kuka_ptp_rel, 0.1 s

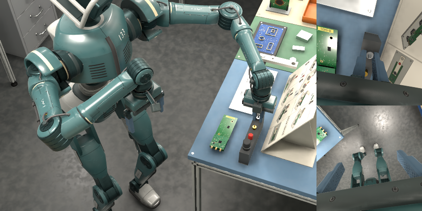R joints 101 27 -71 100 -75 112 -102, 408 -85 1193, 0 0 -100, 0 -100 0, 110. L joints 82 52 -93 79 -94 80 -38, 525 342 931, 0 1 -100, 91 41 0, 14. Torso joints 450. Base. Camera 1255 -684 2427, -52 40 -75, 67 74 -6

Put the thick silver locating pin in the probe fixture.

L: PTP_REL {A1 0.48, A2 0.16, A3 0.19, A4 0.29, A5 0.16, A6 0.62, A7 0.08}
L: GRIP(7.6)
